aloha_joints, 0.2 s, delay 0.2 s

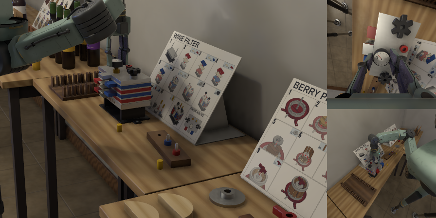R joints 37 111 -69 122 -61 95 -39, 542 185 194, 0 0 -100, 78 63 0, 42. Torso joints 591. Base. Camera 664 -1549 655, 2 94 -34, 100 -1 3
[0.647, 1.944, -1.211, 2.124, -1.067, 1.655, -0.685, 0.35, 0.591, 0.000, 0.000, 0.000]

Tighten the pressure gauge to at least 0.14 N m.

[0.653, 1.962, -1.217, 2.123, -1.058, 1.642, 0.209, 0.31, 0.590, 0.000, 0.000, 0.000]
